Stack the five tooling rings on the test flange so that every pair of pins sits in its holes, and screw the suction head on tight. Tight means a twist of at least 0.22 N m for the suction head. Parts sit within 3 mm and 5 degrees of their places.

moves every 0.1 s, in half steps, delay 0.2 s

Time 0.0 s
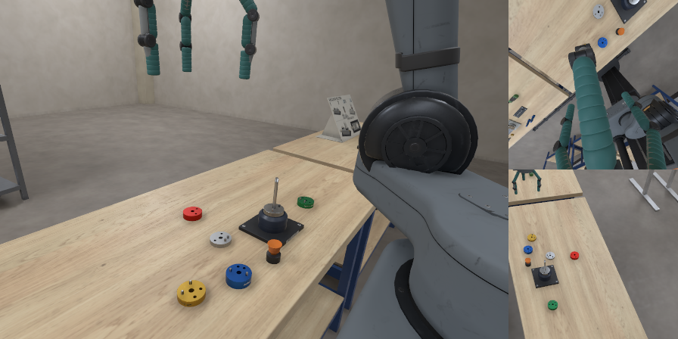C521 R478504356501600499560500580128e530444333

hold
B500496497
B500487489
B500475477
B500462466
B502452457
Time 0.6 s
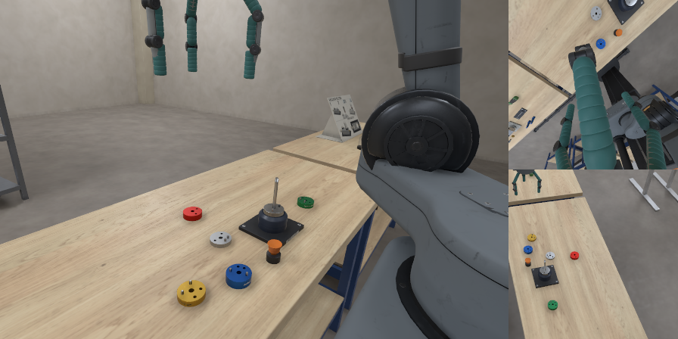C521 R484504362501600500563499578128e535444338

B504444451
B505439447
B508438445
B511439445
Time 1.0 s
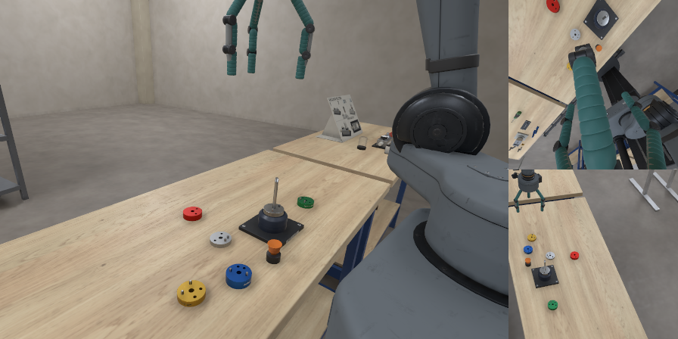C521 R511504392501600499573500568128e558444361

B513443448
B514450453
B512459461
B510470471
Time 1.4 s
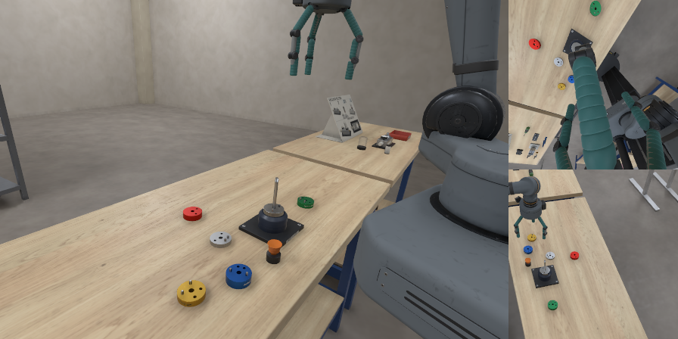C521 R542504423500600499583501555128e584444384

B507482481
hold
hold
hold
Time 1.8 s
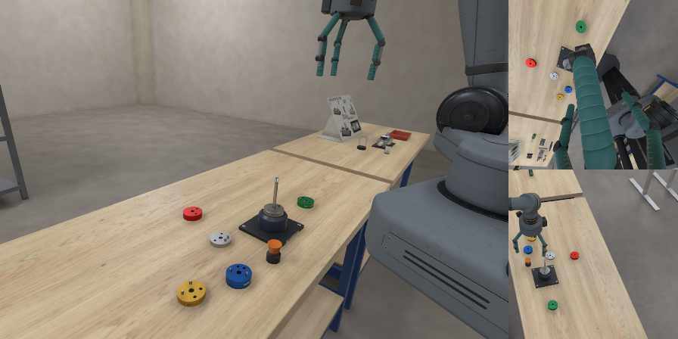C521 R555504434500600499587501550128e593444392

hold
hold
hold
hold
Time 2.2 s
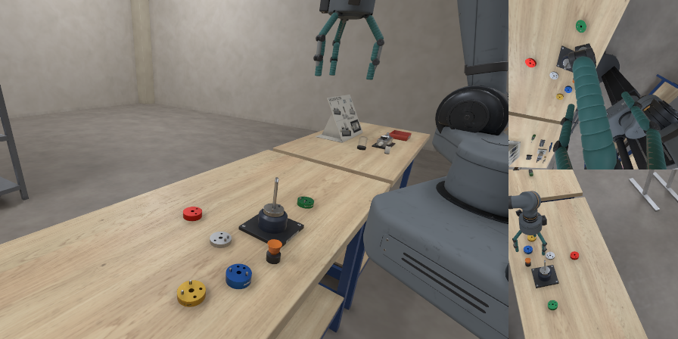C521 R554504433500600499586500550128e593444392

hold
hold
hold
hold
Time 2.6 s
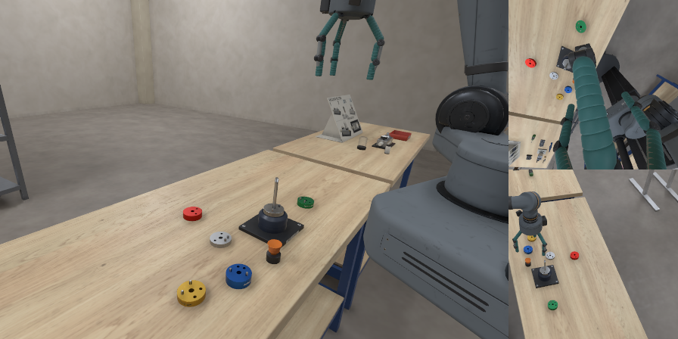C521 R554504433500600499586500550128e593444392

R500508500e500508500
R500520500e500520500
R500534500e500534500
R500544500e502540500
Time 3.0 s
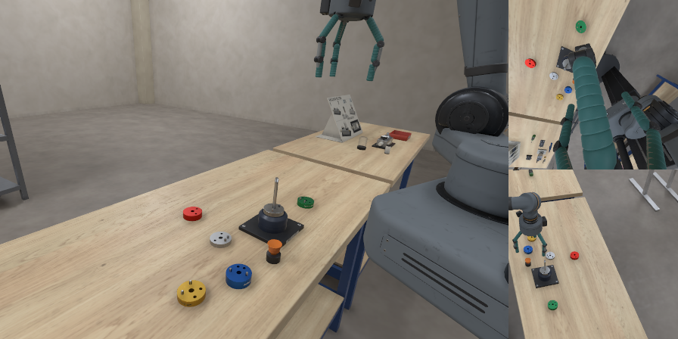C521 R554506433500600499586500550128e593446392

R500554500e504542497
R500548500e502542498
R500544498e500542500
R498540500e500542500
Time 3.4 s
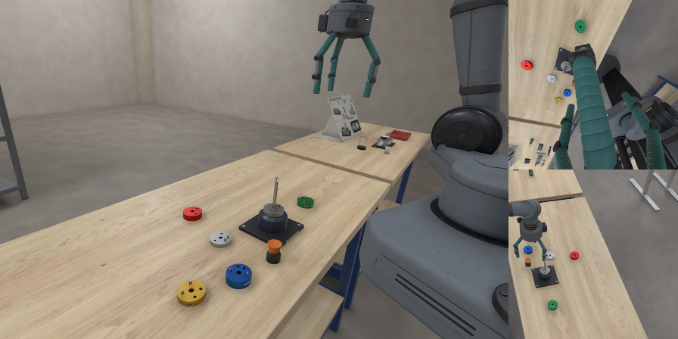C521 R554517433500600499587500550128e593455391

R500540500e500542500
R500542500e500542500
R500542500e500542500
R500540500e500542500
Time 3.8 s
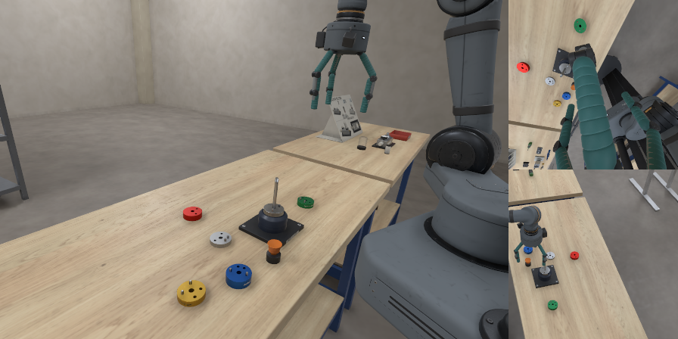C521 R554526433500600499586500550128e593464391

R500540500e500542500
R500538500e500542500
R500530500e498542500
R500516500e496528501
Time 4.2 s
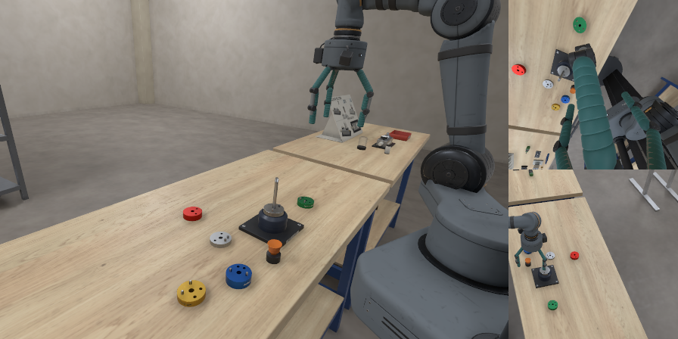C521 R554535433500600499586500550128e593473392

hold
hold
hold
hold
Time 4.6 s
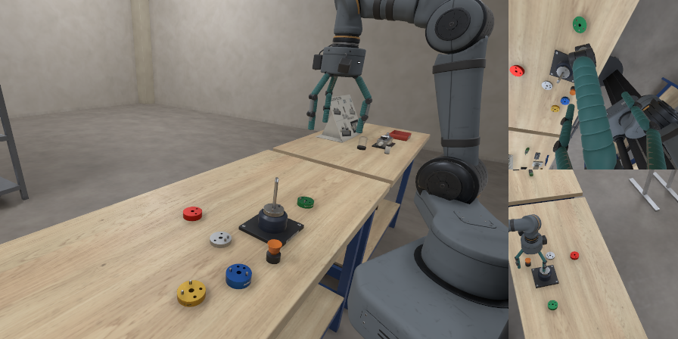C521 R554536433500600499586500550128e593477392

hold
R483508497500486500460
R462516492502470500460
R433528487502446500460
R407540482500424500460
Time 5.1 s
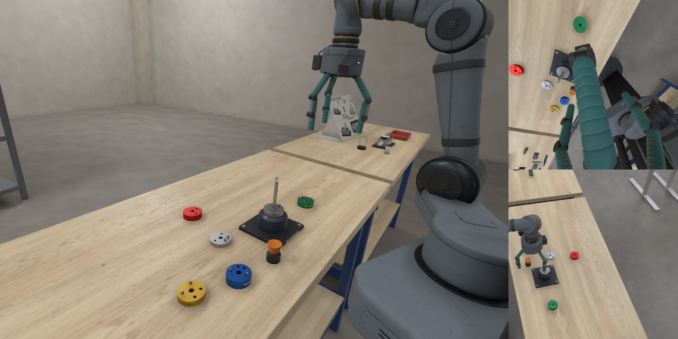C521 R552538433500600499583500556126e591477392

R393552480500412500460
R393558480500410502500
R408560484500416502500
R427558486500428502500
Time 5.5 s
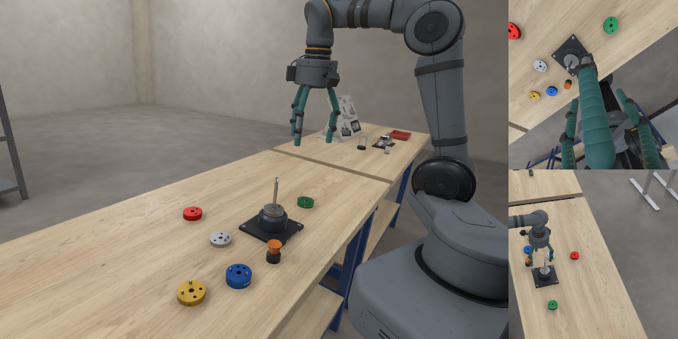C521 R532547429501600500538500592094e577480395

R452544492500450502500
R475530494500470502500
R491514497500486502500
hold
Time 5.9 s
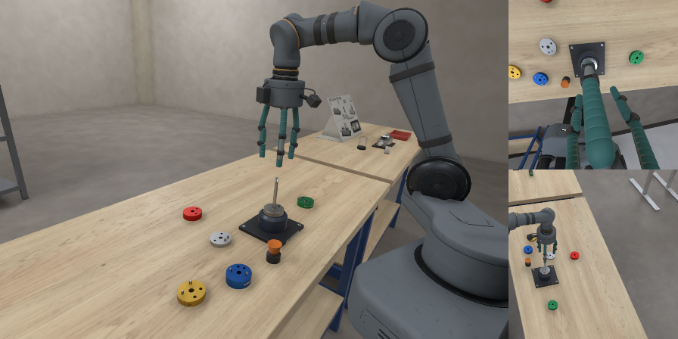C521 R518558426501600500492501600076e568483397

R500500502500500502500
hold
hold
hold
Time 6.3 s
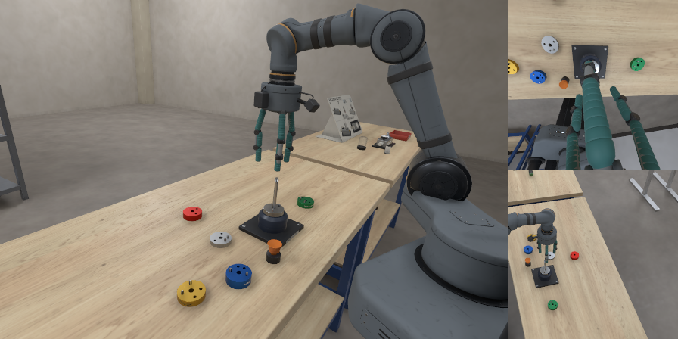C521 R517560426500600500488500599076e569483397

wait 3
R489500494500514500500
R477500486500534500500
R459500473500560500500
R443500463500584500500e460514493
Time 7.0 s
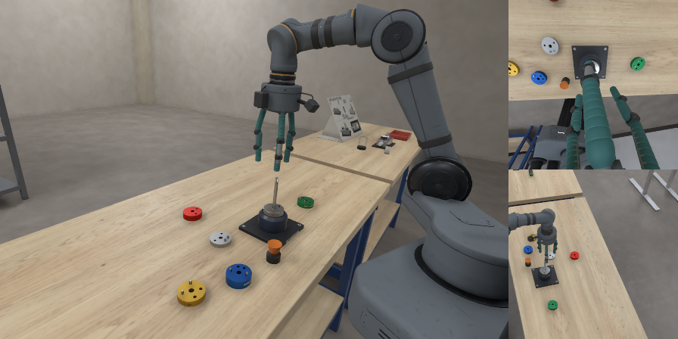C521 R516559425500600500496500600076e567483397

R434506457500598500500
R433516455500602502500
R438532460500604502500
R447548465498604502500
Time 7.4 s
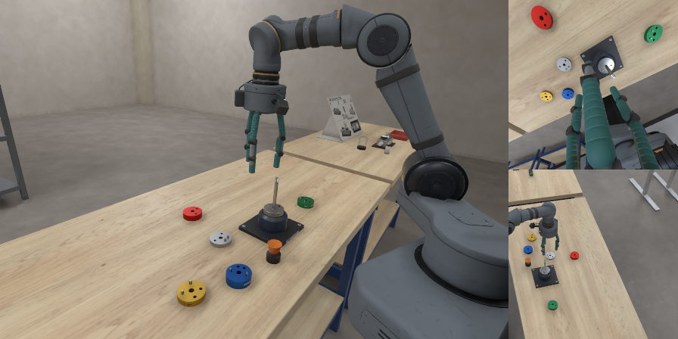C521 R503560417501600500557499582076e556486395

R459562475499604504500
R468572481501604504500e477532498
R475578484500604502500e478540500
R477578486498604502500
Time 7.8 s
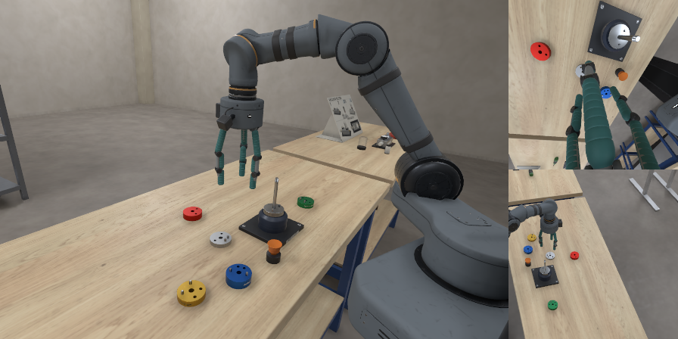C521 R493572410501600500598499517076e548492394

R478580488499604504500
R480578487501602504500
R484572489500594502500
R486560492498580502500
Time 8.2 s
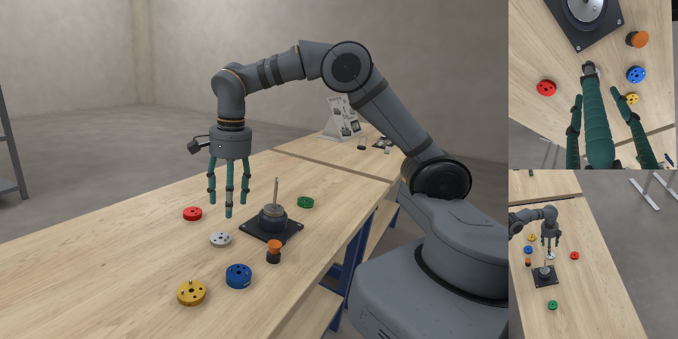C521 R488589407501600500582499442076e542501393

R491544493498556502500
R496526499500534502500
R498510498500516502500
hold
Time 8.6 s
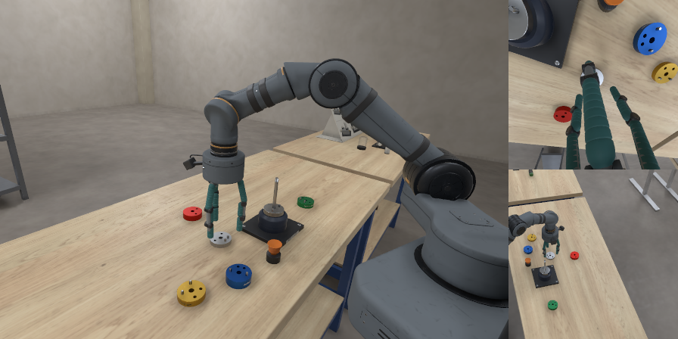C521 R485601405501600500542499409076e539506394

hold
hold
R499520504500500500500
R497538505
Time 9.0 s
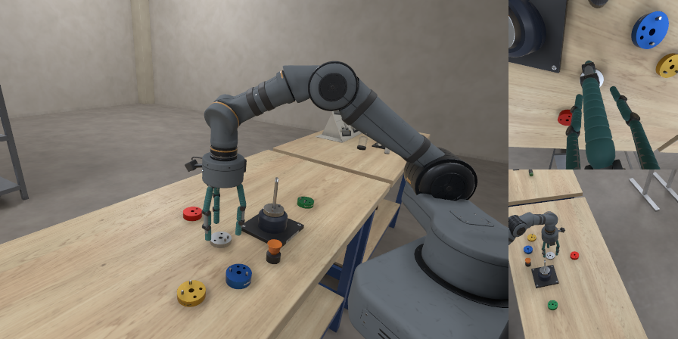C521 R485601405500600500538500407076e539506393

R499538504500502500500
R498524502500500502471
R500510500
R500502500500500500500
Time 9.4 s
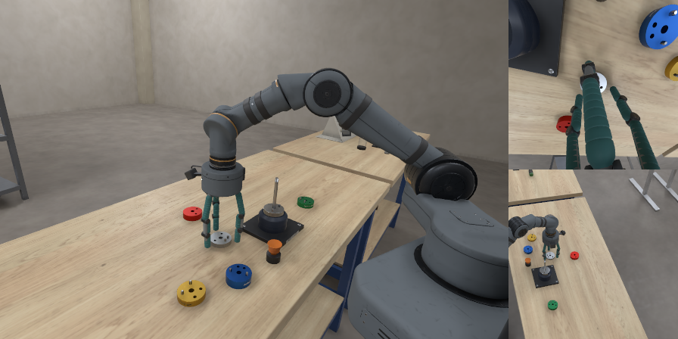C521 R485608405500600500537500407076e537510394

hold
R500500500
hold
hold
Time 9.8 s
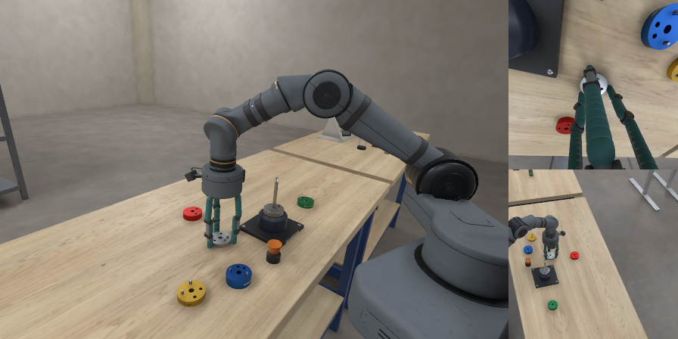C521 R485609405500600500537500407057e537510394

hold
hold
hold
R500488500
R500474500500498500500
